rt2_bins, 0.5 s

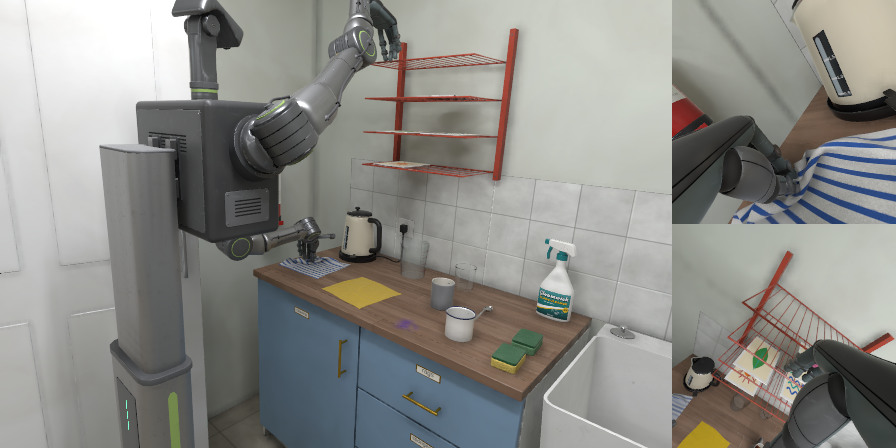R 710 35 1715, 0 0 -100, 100 0 0, 114, tips 18 -13 147, 25 124 148, 5 125 149, -15 125 145, -33 123 122. L 757 384 894, 18 22 -96, -62 -73 -29, 0, tips 18 -48 150, 26 -62 150, 5 -60 150, -15 -58 145, -33 -59 130. Camera -463 -955 1497, 69 68 -24, 70 -71 3

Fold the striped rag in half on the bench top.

0 128 128 128 128 128 128 0 128 128 128 128 128 128 128 128 128 128 128 128 128 128 128 95 101 125 134 122 138 255 128 128 128 128 128 128 128 128 128 128 128 128 128 128 128
